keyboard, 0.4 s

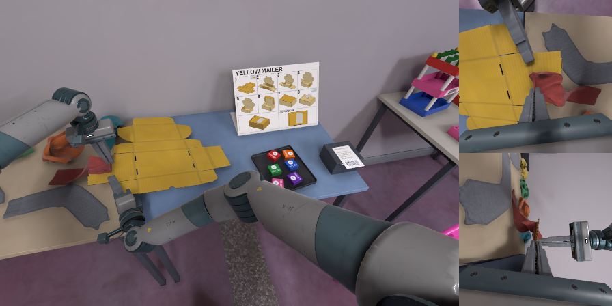R -402 623 454, -61 1 80, 15 -98 13, 3. L -440 610 538, -2 100 6, -92 0 -39, 3. Base. Camera 1513, 0 73 69, 100 0 0

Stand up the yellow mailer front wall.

R> d4 r1 s10 x3 L> x2
